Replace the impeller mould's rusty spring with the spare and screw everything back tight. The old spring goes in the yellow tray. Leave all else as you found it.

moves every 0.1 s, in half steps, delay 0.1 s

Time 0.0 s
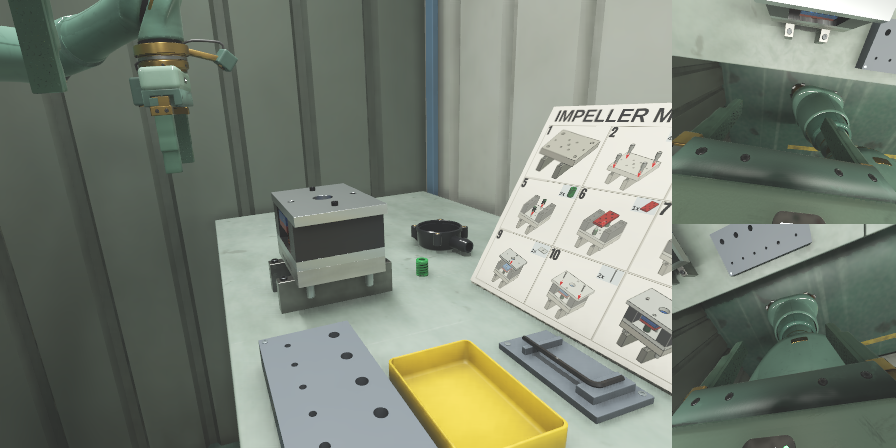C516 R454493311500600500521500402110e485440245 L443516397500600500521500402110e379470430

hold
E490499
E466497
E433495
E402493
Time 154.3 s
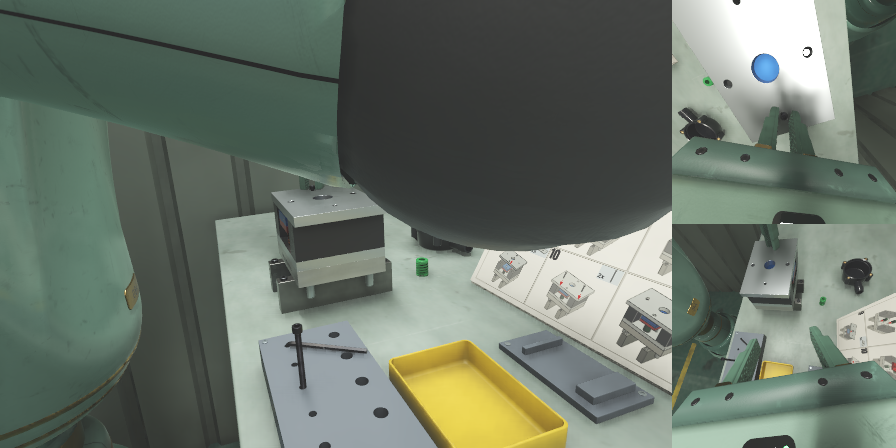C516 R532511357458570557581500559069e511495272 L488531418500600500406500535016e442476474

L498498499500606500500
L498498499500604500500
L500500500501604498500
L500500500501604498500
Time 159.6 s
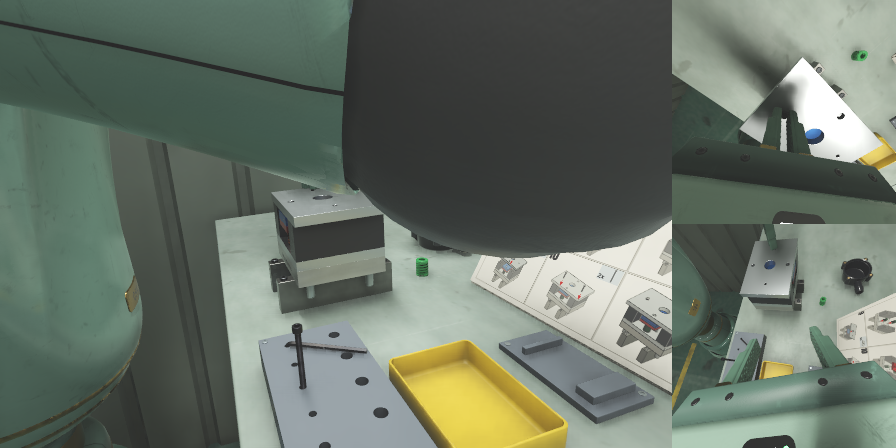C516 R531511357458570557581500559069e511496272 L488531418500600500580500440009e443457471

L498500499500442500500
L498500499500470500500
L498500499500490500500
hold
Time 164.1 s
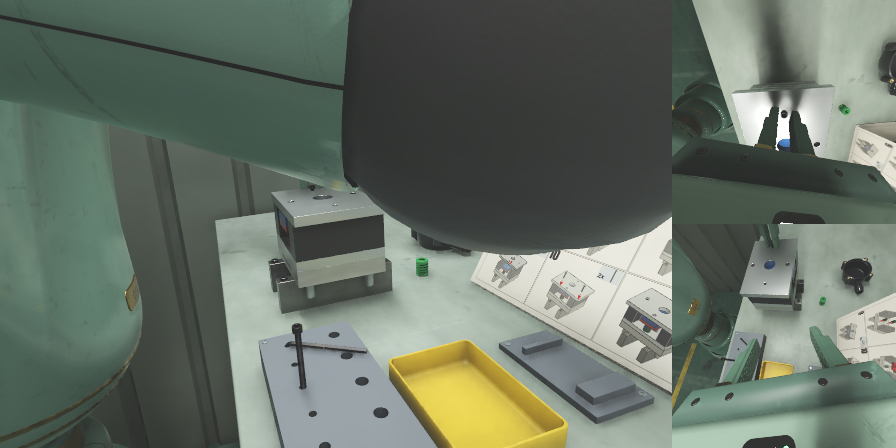C516 R532511357458570557581500559069e511495272 L488531418500600500600500500016e442498470

hold
L498498499500498500484
hold
L498500499500500500500
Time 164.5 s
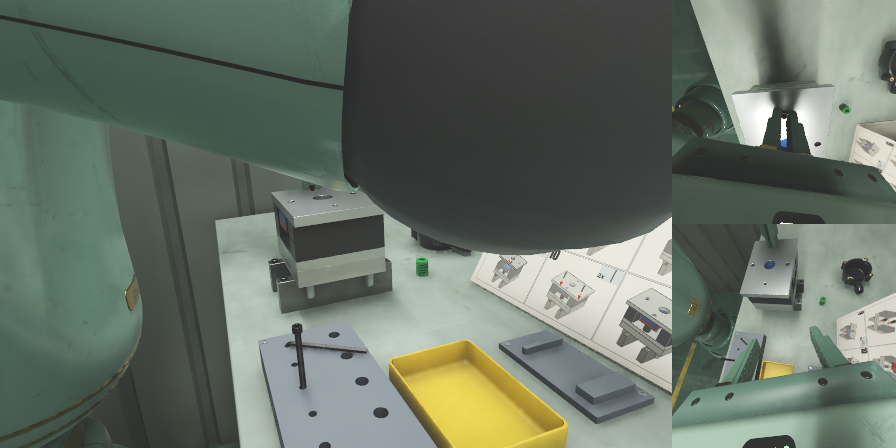C516 R532511357458570557581500559069e511495272 L488531418500600500600500501009e442498470

hold
L498500499500496500500
L498500499500478500500
L499500502500454500500
L499498502500428500500e500484506
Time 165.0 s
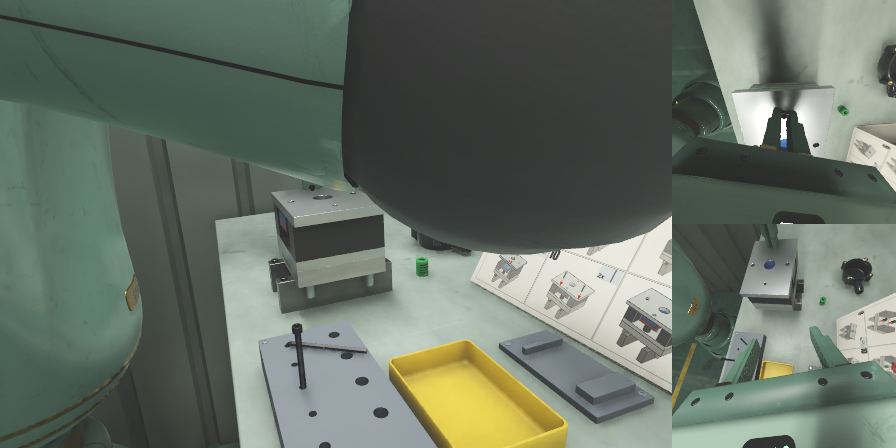C516 R532511357458570557581500559069e511495272 L488531418500600500599500512009e442496470

L497498501500406500500
L498500499500396500500
L498500499499394502500
L498500499499396502500
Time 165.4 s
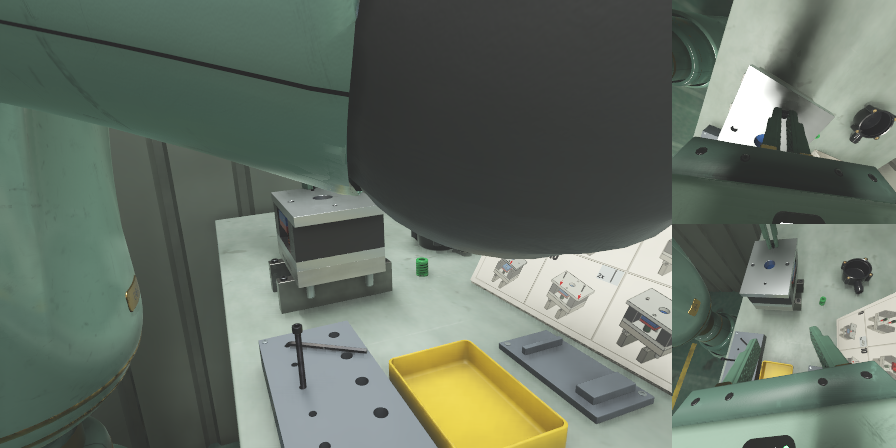C516 R532511357458570557581500559069e511496272 L488531418501600500574500567009e442492472

L498500499500396500500
L496500499500394500500
L496500499499396502500
L496500499499396502500e501478503
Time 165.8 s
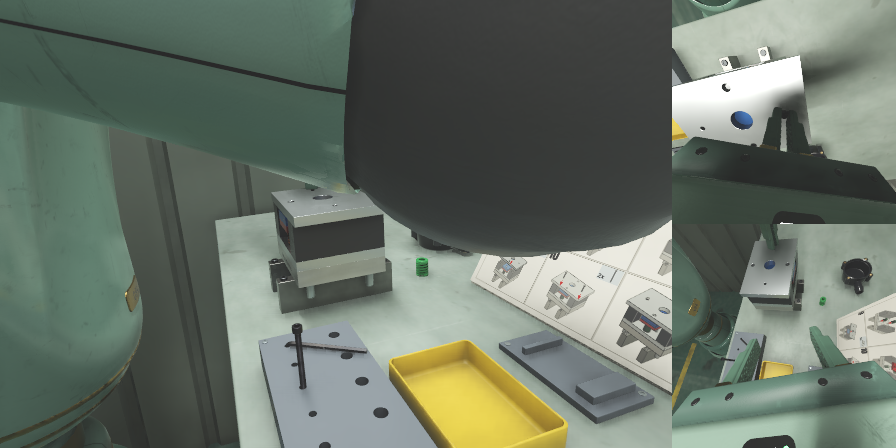C516 R532511357458570557581500559069e511496272 L488531418501600500503500600009e442485473

L496498499499396502500
L497498497500396500500
L497498497500394500500
L497498497499396502500
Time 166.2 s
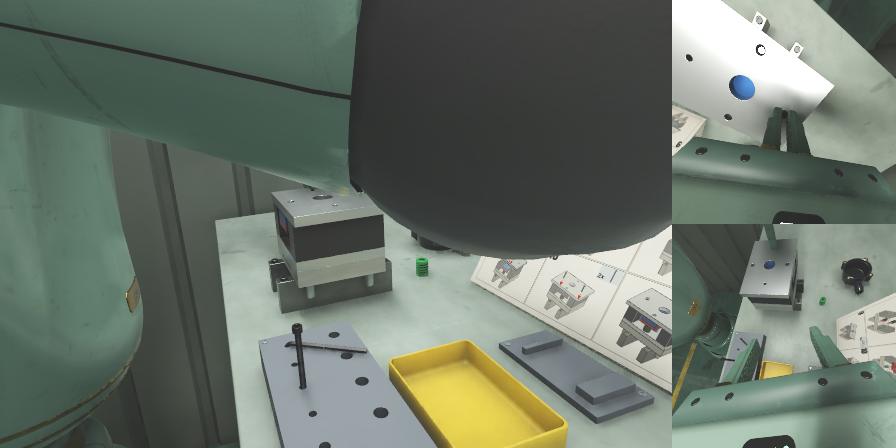C516 R532511357458570557581500559069e511496272 L488531418501600500431500572009e442480474

L497500495499396502500
L497500495500394500500
L497500495498396499500
L497500495498396499500
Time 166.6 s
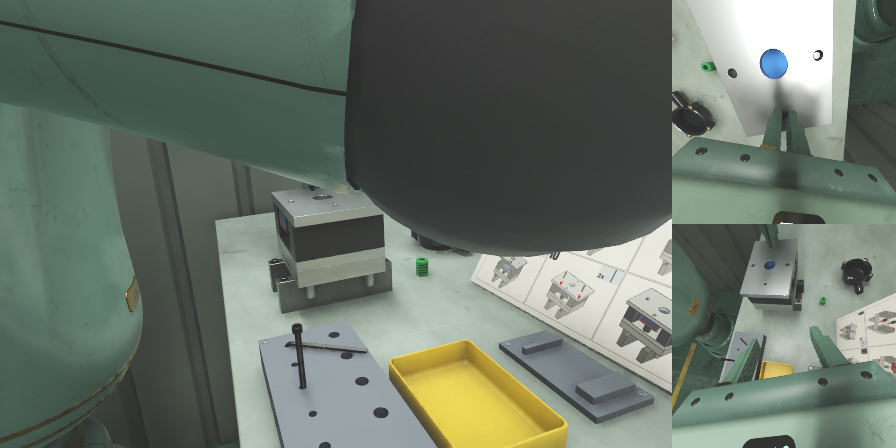C516 R531511357458570557581500559069e511496272 L488531418500600501400500500009e442473474

L499500496497394501500
L499500496497396501500
L499498496500396500500
L499498497500396500500
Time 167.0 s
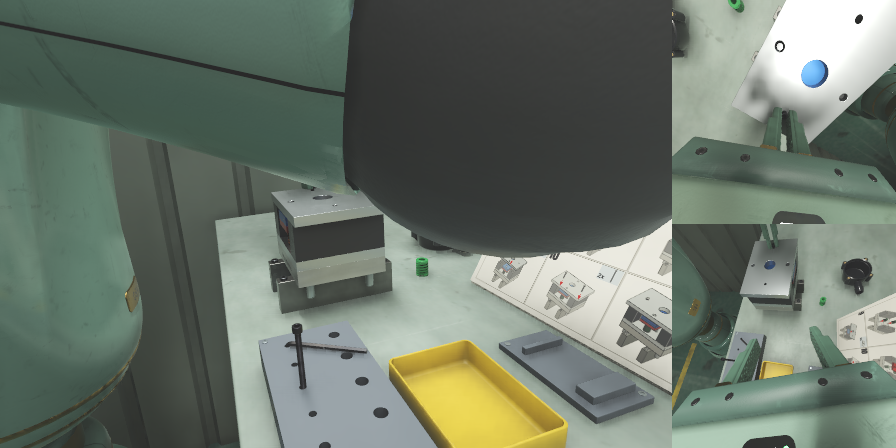C516 R531511357458570557581500559069e511496272 L488531418500600500430500428009e442468474

L499498497498396499500
L499498497500396500500
L499498497500396500500
L501498498500394500500e502482494
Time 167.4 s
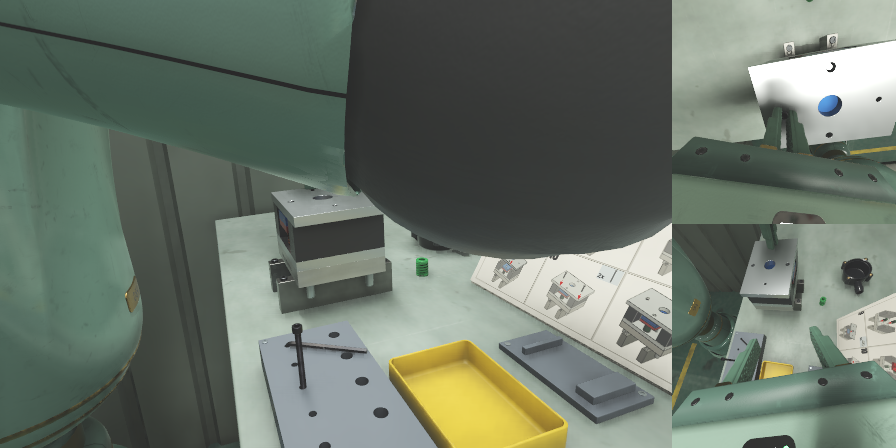C516 R531511357458570557581500559069e511496272 L488531418500600500502500400009e442462473

L501498498500396500500
L501498498500396500500
L501498498500398500500
L499498497501418498500
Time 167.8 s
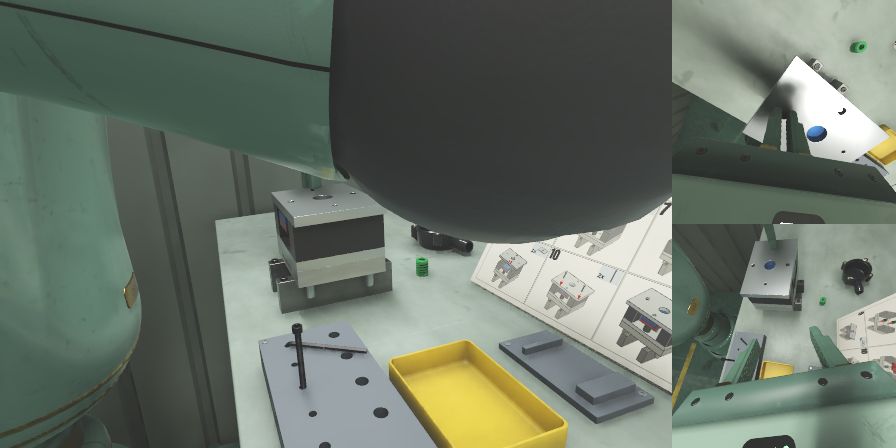C516 R531511357458570557581500559069e511495272 L488531418499600500574501432009e443457471

L498498499501442498500
L498498499498468499500
hold
hold
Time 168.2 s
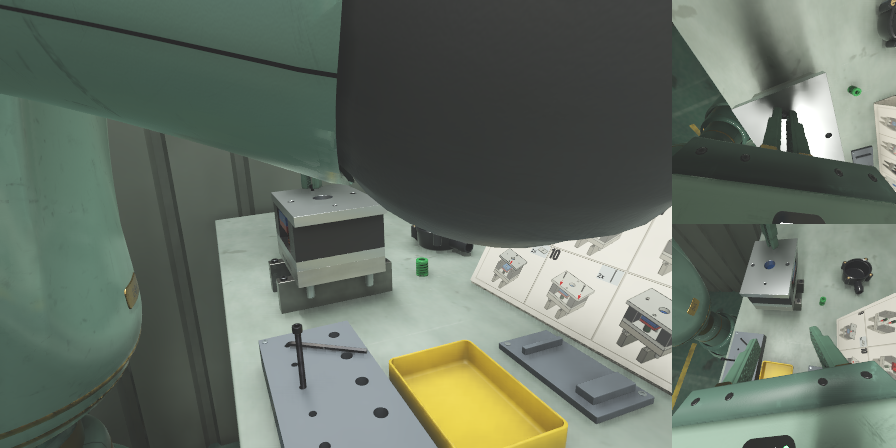C516 R532511357458570557581500559069e511495272 L488531418500600500596500473009e442454470

hold
hold
L498498499500500500514
L498498499500500500507
hold
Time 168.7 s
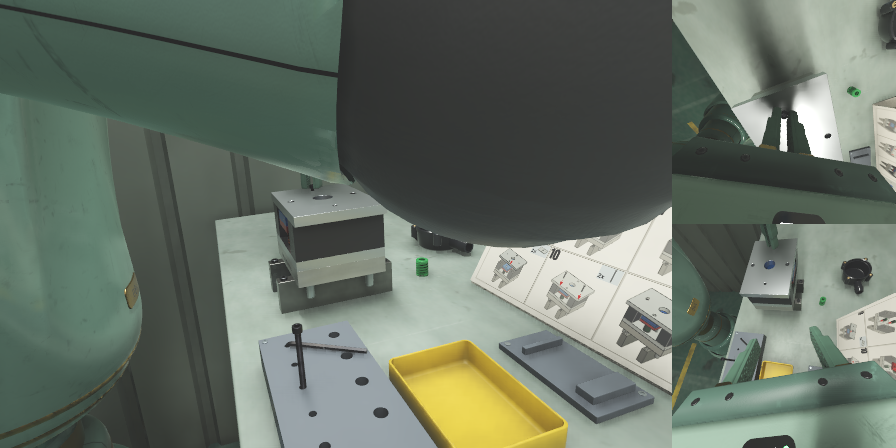C516 R532511357458570557581500559069e511495272 L488531418500600500596500473016e442454471

hold
L500500500500512500500
L500500500500534500500
L500498500500560500500
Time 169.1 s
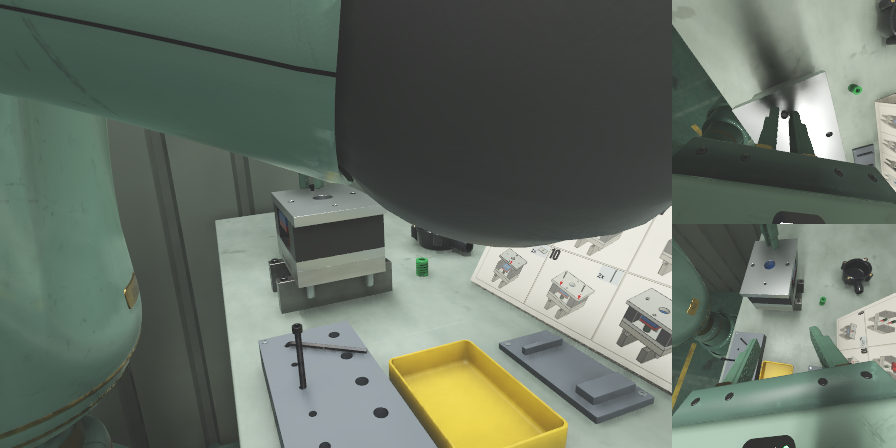C516 R532511357458570557581500559069e511495272 L488531418500600500592500462016e442455471

L498498499500584500500
L498500499500600500500
L498500499501606498500
L500500500501604498500
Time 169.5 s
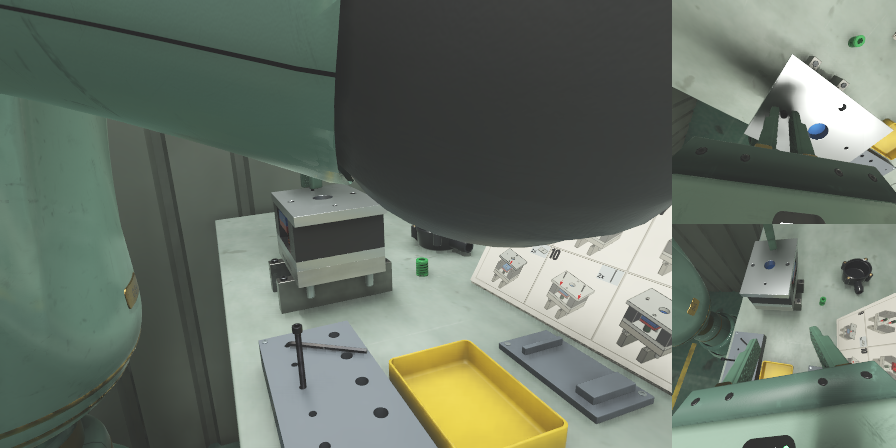C516 R532511357458570557581500559069e511495272 L488531418500600500554500416016e442458472

L500500500500604500500
L500500500500604500500
L500500500500606500500
L498500499502606501500
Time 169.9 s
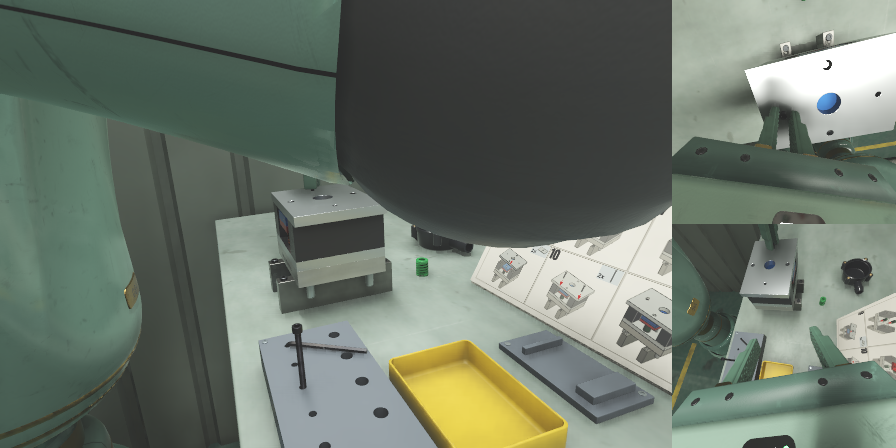C516 R532511357458570557581500559069e511495272 L488531418500600499467500406016e442466473

L498500499502604501500
L499500497500604500500
L500500500500604500500
L500500500500604500500
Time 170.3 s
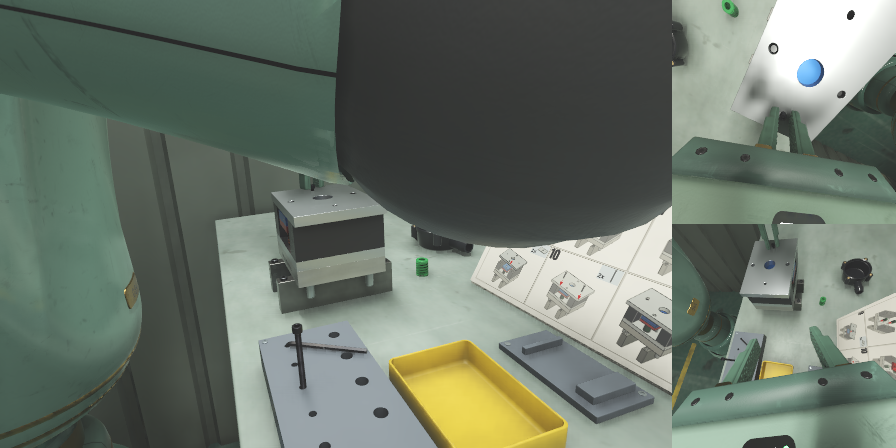C516 R532511357458570557581500559069e511495272 L488531418500600500414500449016e442469474

L498498499500604500500
L498498499500604500500
L498500499500604500500
L500500500500604500500
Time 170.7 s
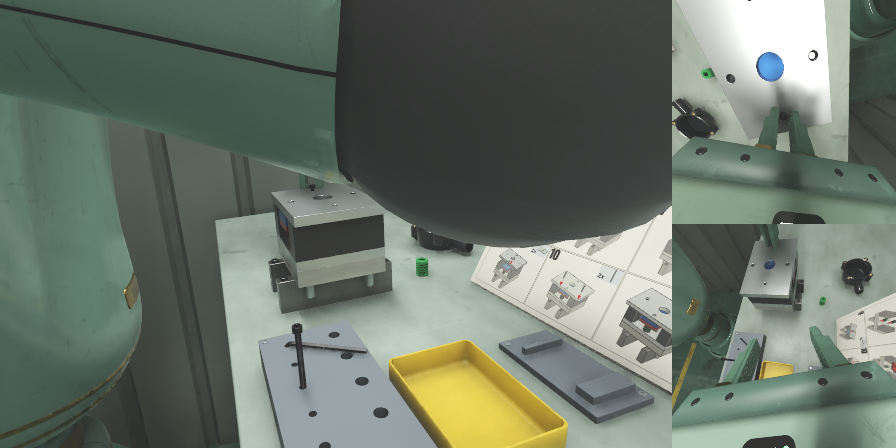C516 R532511357458570557581500559069e511495272 L488531418499600500407499536016e442476474

L500500500499606497500
L500500500499606497500e498534499
L498500499500604500500
L498500499502604501500
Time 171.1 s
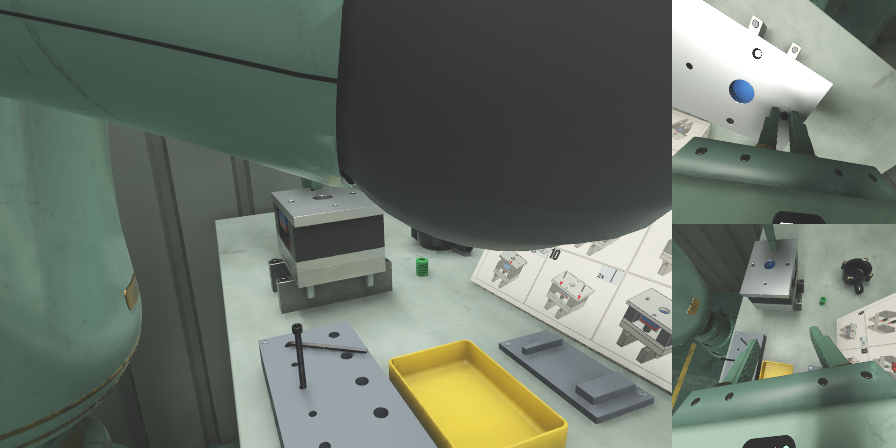C516 R531511357458570557581500559069e511495272 L488531418500600500452500588016e442481474

L498498499500604500500
L498498499500604500500
L500500500500604500500
L500500500500606500500
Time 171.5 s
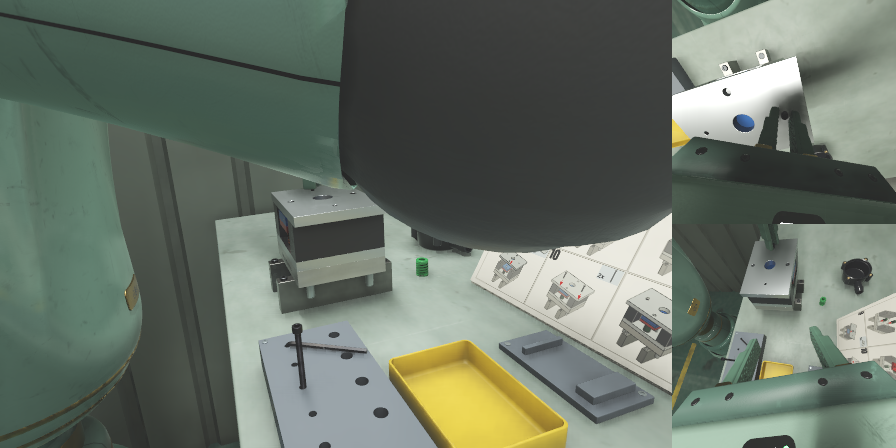C516 R531511357458570557581500559069e511495272 L488531418500600500538500592016e442488473

L498500499500606500500e501536492
L498498499500604500500
L498498499500604500500
L500500500500592500500
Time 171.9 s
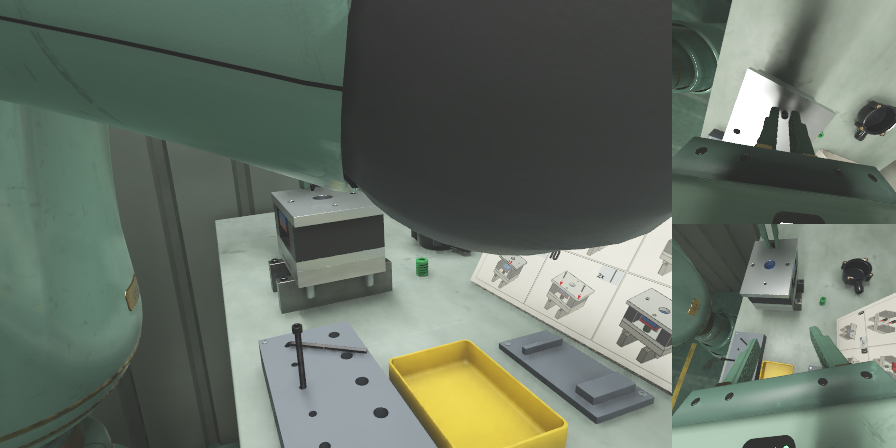C516 R532511357458570557581500559069e511495272 L488530418500600500589500546016e442493471

L500500500500572500500
L500500500500544500500
L498500499500518500500
hold
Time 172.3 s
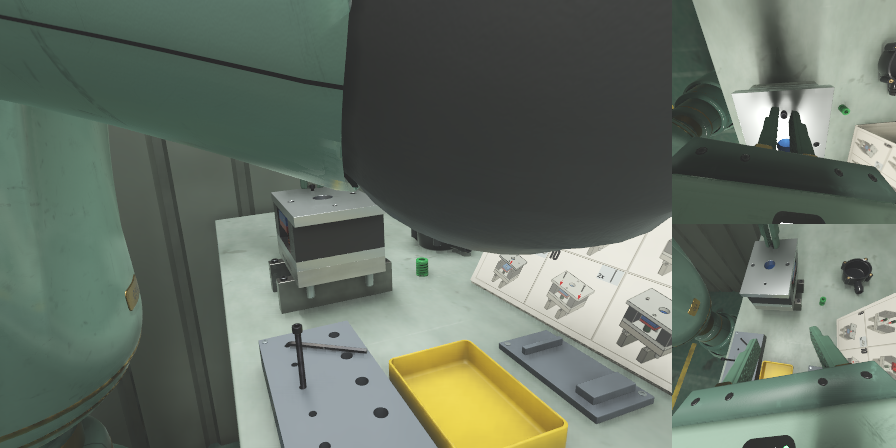C516 R532511357458570557581500559069e511495272 L488531418500600500600500501016e442497470

hold
L500498500500500500485
hold
hold
hold
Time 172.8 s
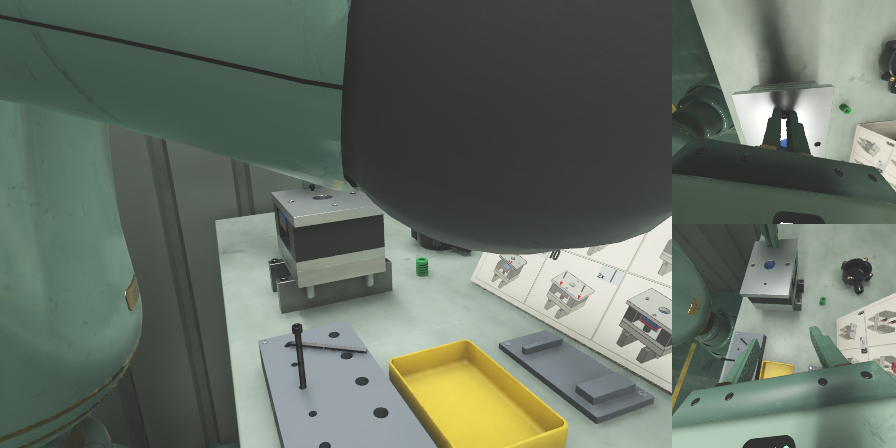C516 R531511357458570557581500559069e511495272 L488531418500600500600500500009e442498470

L498498499500496500500
L498498499500478500500
L498498499500454500500
L498498499500426500500
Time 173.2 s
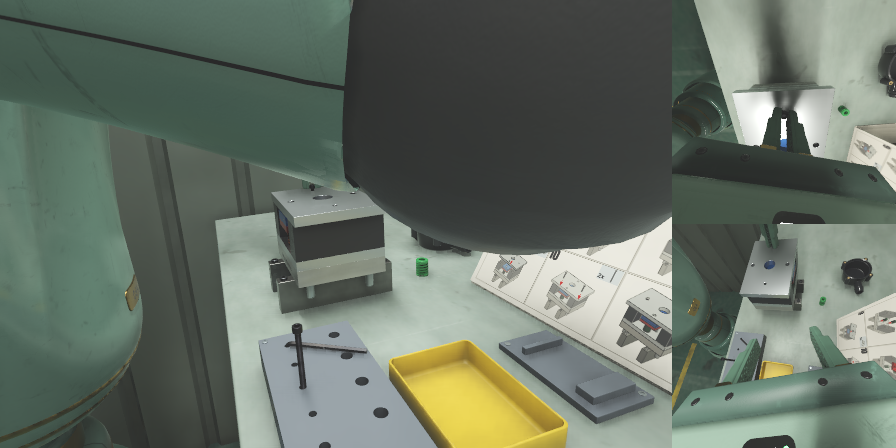C516 R532511357458570557581500559069e511495272 L488531418500600500600500508009e442497470

L498498499500406500500e499478508
L498498499500396500500
L498498499500396500500
L498498499500396500500
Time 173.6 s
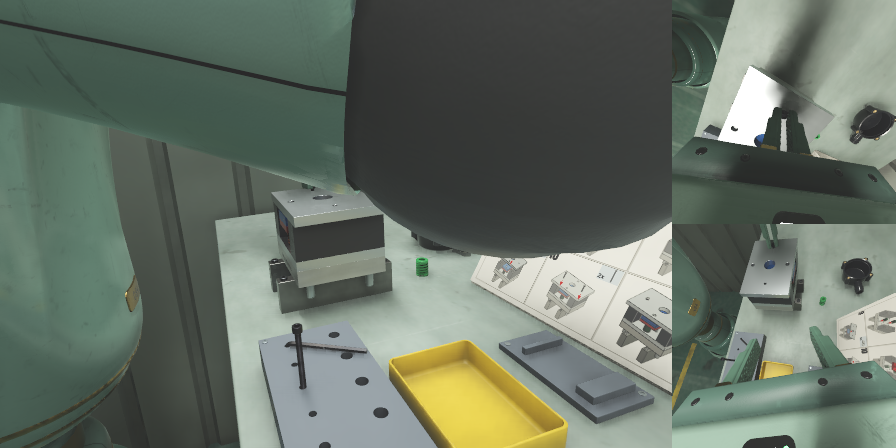C516 R532511357458570557581500559069e511496272 L488531418500600500574500567009e442492472

L496498499500396500500
L496498499500396500500
L497498497499396502500
L497498497499394502500
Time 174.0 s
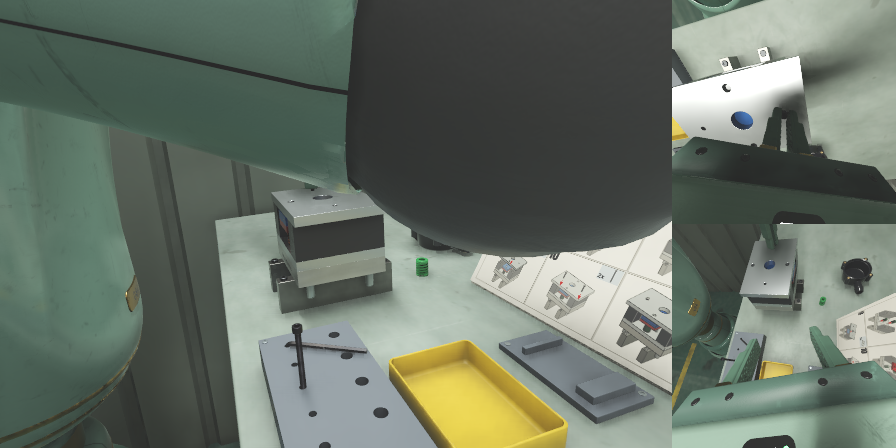C516 R532511357458570557581500559069e511496272 L488531418501600500504500600009e442485474

L497498497499396502500
L499500497499396502500
L499500497500396500500e502482501
L499500497500396500500
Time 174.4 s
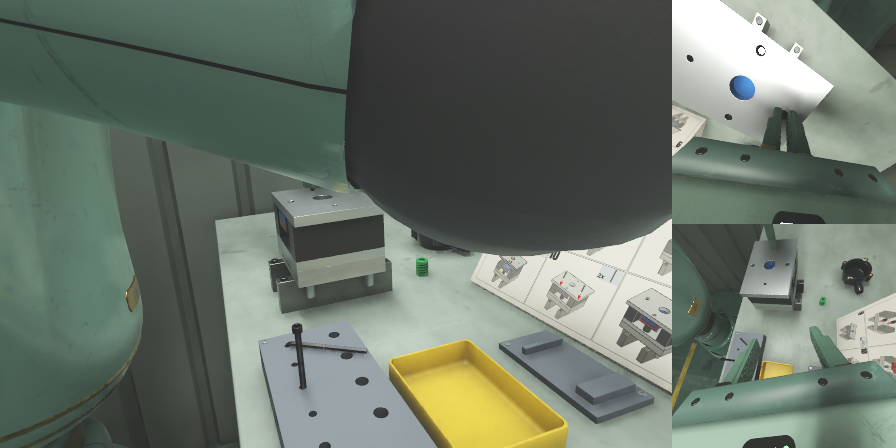C516 R531511357458570557581500559069e511496272 L488531418500600500431500572009e442478474

L499500497500394500500
L499500497500394500500
L499500497500396500500
L499500497498396499500
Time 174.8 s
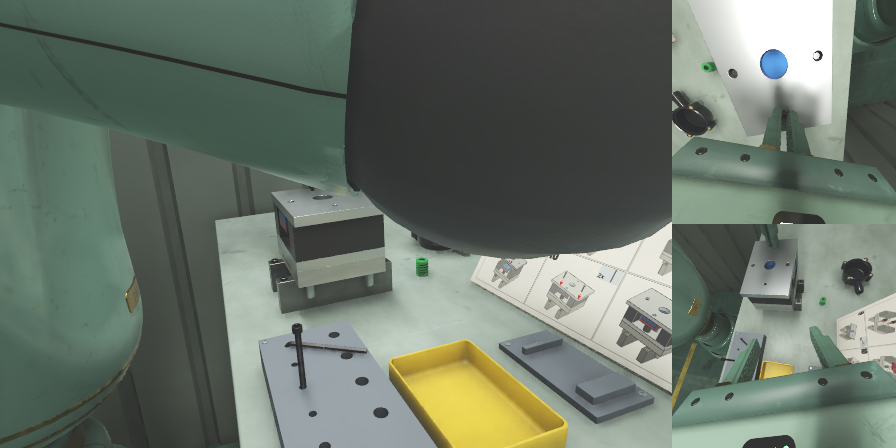C516 R531511357458570557581500559069e511496272 L488530418500600501400500490009e442472474

L499500497498396499500
L499500497499396502500
L499500497499394502500
L499500497500394500500
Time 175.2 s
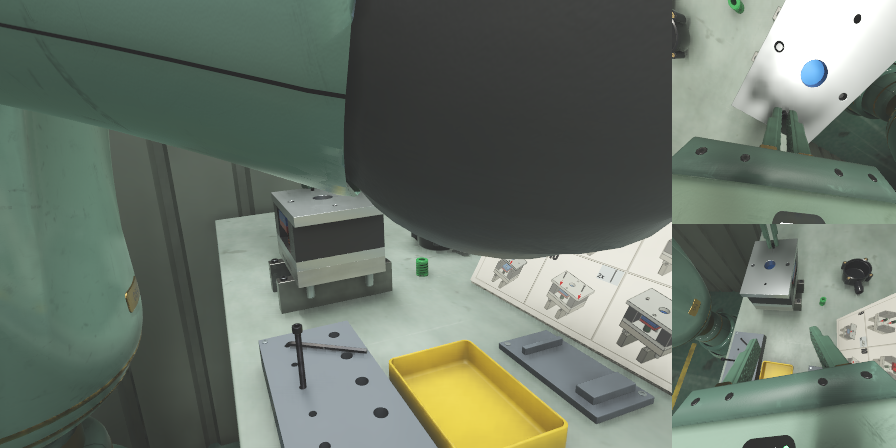C516 R531511357458570557581500559069e511496272 L488530418500600500430500429009e442468474

L499500497500396500500
L499500497500396500500
L499500497500396500500
L499500497498396499500
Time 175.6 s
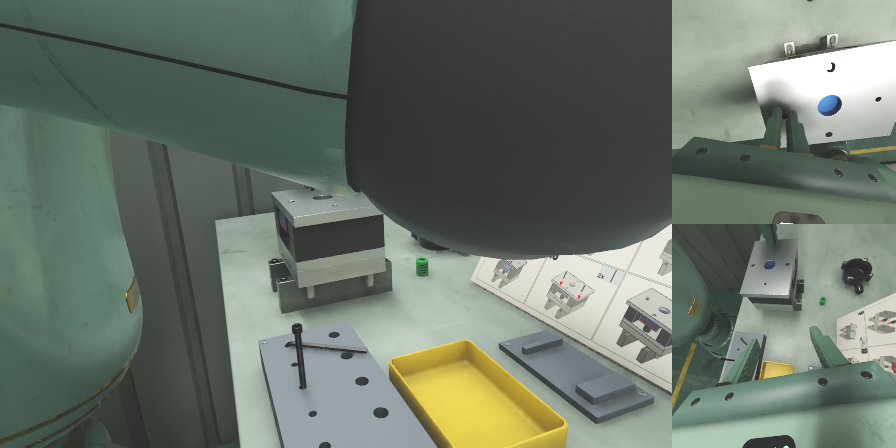C516 R531511357458570557581500559069e511496272 L488530418500600500503500400009e442462473

L499500497498396499500
L499500497500396500500
L499500497500398500500
L500500500500418500500
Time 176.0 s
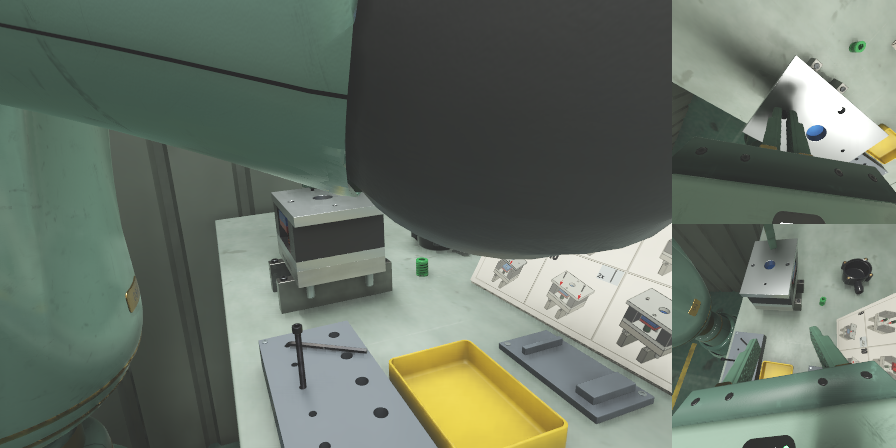C516 R531511357458570557581500559069e511496272 L488530418500600500573500432009e442456471

L500500500500440500500
L498500499500468500500
hold
hold
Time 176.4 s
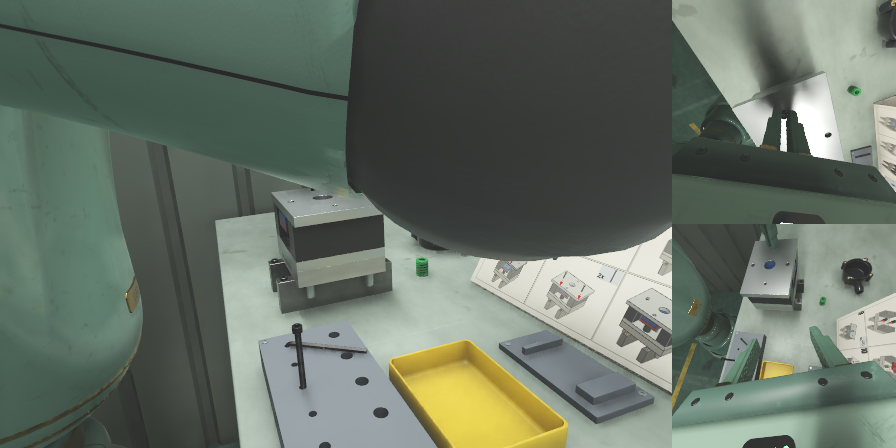C516 R532511357458570557581500559069e511496272 L488530418500600500596500473009e443452470

L498500499500500500514
L500500500500500500507
hold
hold
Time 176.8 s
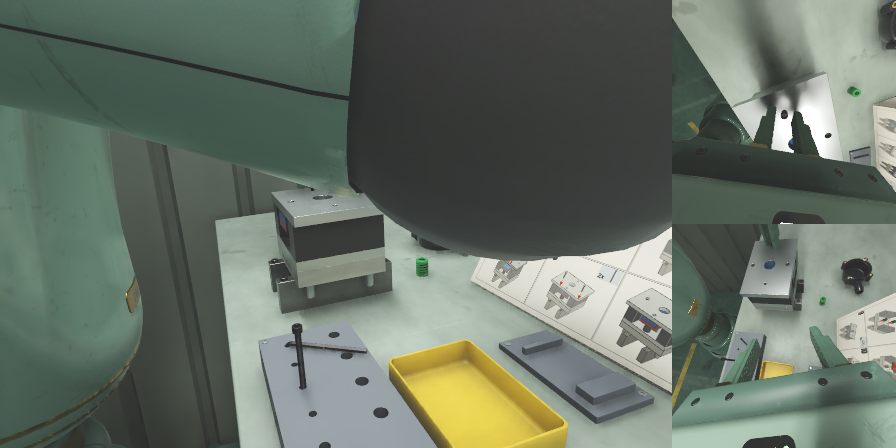C516 R532511357458570557581500559069e511496272 L488531418500600500596500473016e443453470

L498498499500504500500
L498498499500522500500
L498500499500546500500
L498500499500574500500
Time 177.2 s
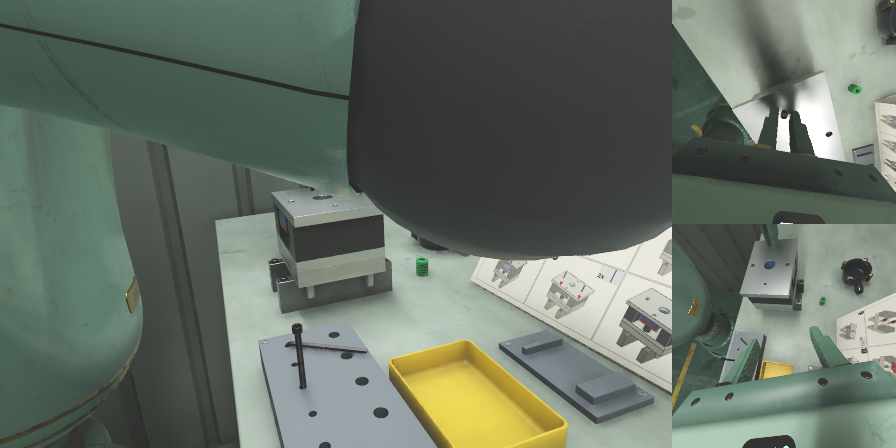C516 R532511357458570557581500559069e511496272 L488530418500600500592500462016e443454470

L500498500500594500500
L500498500500602500500
L500500500500604500500
L500500500500606500500
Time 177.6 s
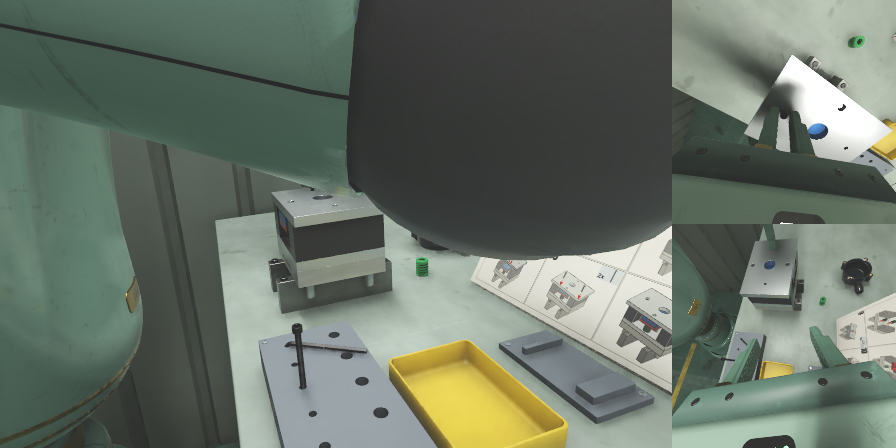C516 R532511357458570557581500559069e511496272 L488530418500600500554500416016e442458472

L500500500500604500500
L500498500500604500500
L498498499500604500500
L498500499500606500500
